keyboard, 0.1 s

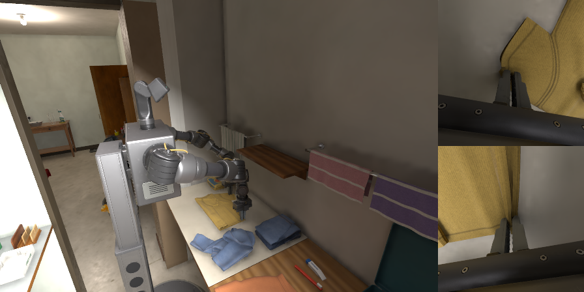R 104 859 1112, 0 100 0, 88 0 48, 6. L 41 859 1403, 0 100 0, -88 0 -48, 5. Base. Camera 874, -2 33 94, 100 5 0

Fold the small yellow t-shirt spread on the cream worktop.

R> r1 x5 L> x5
